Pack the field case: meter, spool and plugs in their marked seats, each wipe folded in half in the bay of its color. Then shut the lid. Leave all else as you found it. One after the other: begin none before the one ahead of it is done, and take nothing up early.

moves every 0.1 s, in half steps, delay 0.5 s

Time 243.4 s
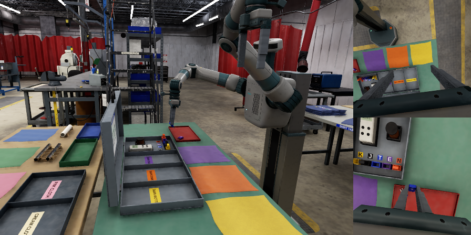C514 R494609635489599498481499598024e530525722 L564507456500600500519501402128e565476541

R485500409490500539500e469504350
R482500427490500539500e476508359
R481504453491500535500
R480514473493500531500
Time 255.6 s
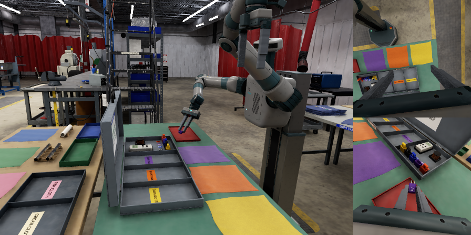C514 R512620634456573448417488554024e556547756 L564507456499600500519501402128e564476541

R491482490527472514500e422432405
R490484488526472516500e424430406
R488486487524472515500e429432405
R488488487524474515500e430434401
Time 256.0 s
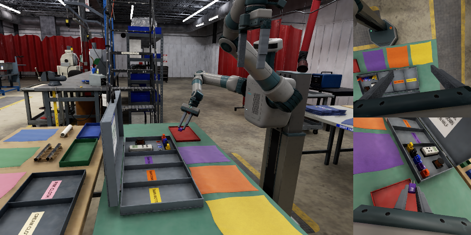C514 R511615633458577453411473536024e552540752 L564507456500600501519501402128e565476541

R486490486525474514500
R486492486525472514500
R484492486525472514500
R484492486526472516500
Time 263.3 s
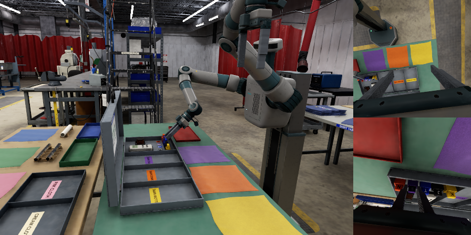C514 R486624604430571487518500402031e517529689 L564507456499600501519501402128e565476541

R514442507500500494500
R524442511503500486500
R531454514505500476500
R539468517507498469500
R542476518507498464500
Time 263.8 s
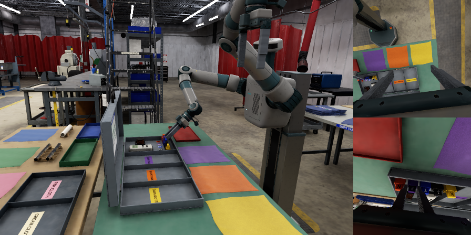C514 R486623604431571487518500402031e518529689 L564507456500600501519501402128e565476541

R545480521508500462503
R549482523508500462500e510448457
R552484526508500462500e507454458
R557488530508500462500e505464459
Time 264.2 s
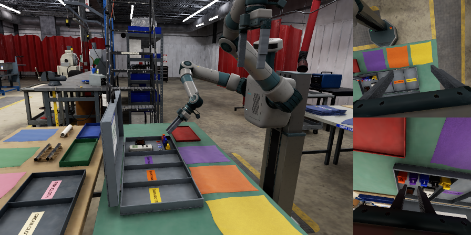C514 R490613605436576488518500402035e520519693 L564507456499600501519501402128e565476541

R562490534508500462504e502472467
R568490536508500460500
R570490537508500462500
R567494538507500464500
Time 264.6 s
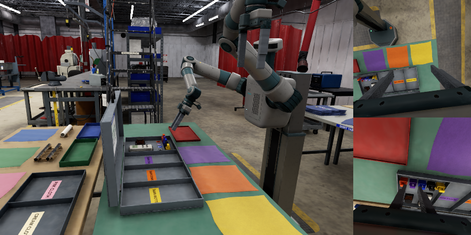C514 R498609608454588491519500402038e524511697 L564507456499600501519501402128e565476541

R561500536506500468500
R550502532505500474500
R540504525505500481504
R524502515
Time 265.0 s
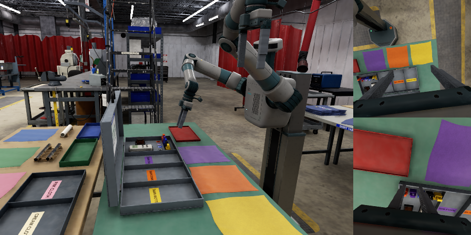C514 R510606614478598496519500402042e527507703 L564507456499600501519501402128e565476541

R510502508502500494497
hold
R498502506500500500500
hold
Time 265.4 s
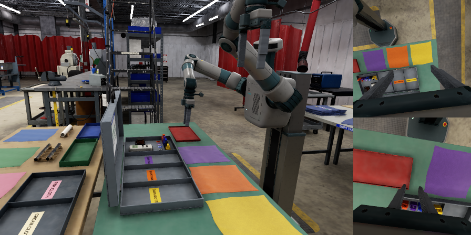C514 R520605618495600499519500402042e528509706 L564507456499600501519501402128e565476541

hold
hold
hold
B501503500
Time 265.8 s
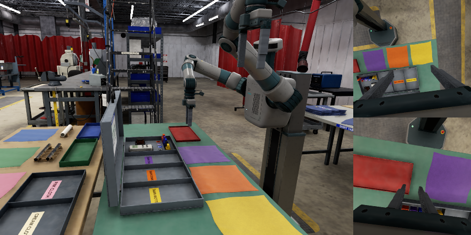C514 R523605620500600500519500402043e528509707 L564507456499600501519501402128e565476541

B504512500
R499502502 B509525499
B513538498
B517547498
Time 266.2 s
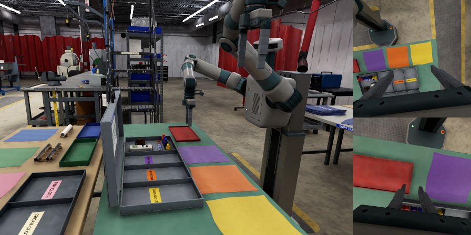C514 R523605620500600500519500402043e528509707 L564507456499600501519501402128e565476541

B520553498
B521557498
B522559496
B519553499
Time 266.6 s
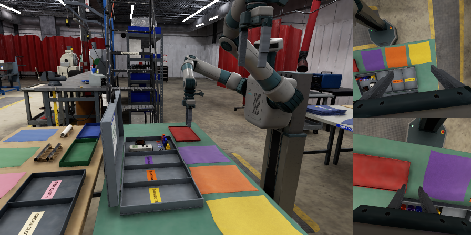C514 R522605614500600499519499402043e527509702 L563506450499600500519500402128e564476536

B516546500
B514538501
B511527500
B506513500
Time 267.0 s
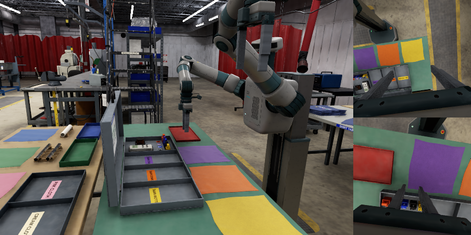C514 R518606591500600499519499402043e524508677 L557506428500600500518500402128e561475511

L515478529497500503500
hold
hold
hold
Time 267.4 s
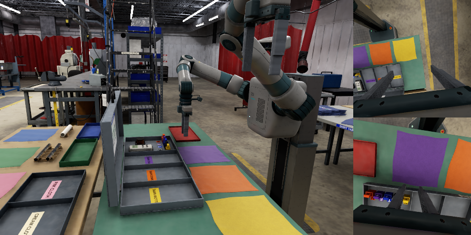C514 R514606567500600501519501402043e519508650 L553509402500600502518502402128e557477482

hold
hold
hold
hold
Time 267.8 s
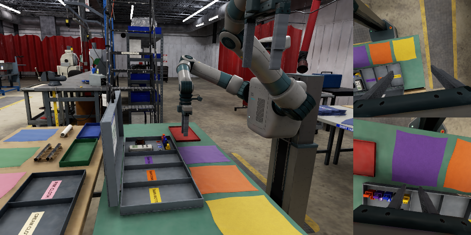C514 R515605570499600499518500402043e519507648 L555505406499600500518500402128e557476480

hold
hold
hold
hold
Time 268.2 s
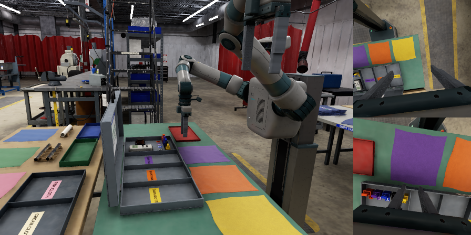C514 R514606567500600500518500402043e518507647 L554507403499600501518501402128e557476479

L504498501
L509498499498500499500
L513500494497500497500
L519504488496500494500
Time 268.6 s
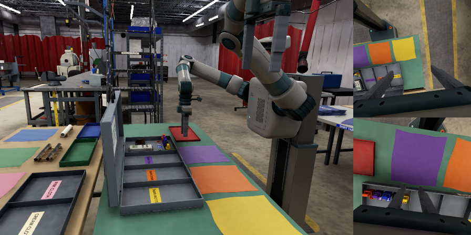C514 R514606568500600500518500402043e518507647 L554507404499600501518501402128e557476479

L526506482495498490500e487520484
L534508477494498487500e484526481
L542508473493498485500e481530478
L550506469492500482500e481532478
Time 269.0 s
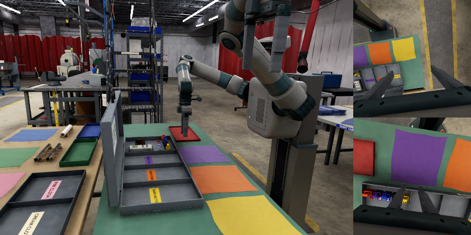C514 R514606568500600500518500402043e518507647 L554507403500600500518500402128e557476479

L557504468489500479500e477536475
L564504466488500474500e476542472
L573500465488498470500e475548469
L577496465489498466500e474552467
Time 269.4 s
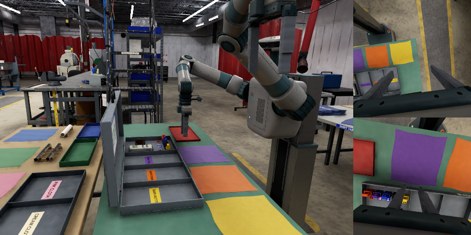C514 R514606568500600500518500402043e518508647 L559508400506600497518496402128e555479478

L584488469489498462500e473558464
L589480473490500458500e473564462
L591470480490500453500e473570462
L590460487491500450500e474574460
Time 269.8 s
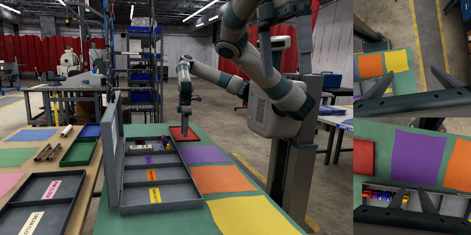C514 R514606568500600500518500402043e518508647 L569510393519598491518487402128e552484474

L587448496492498446500e475580459
L583436507494496442500e477586457
L574426519497496439500e481594454
L563416532501494434500e484596456
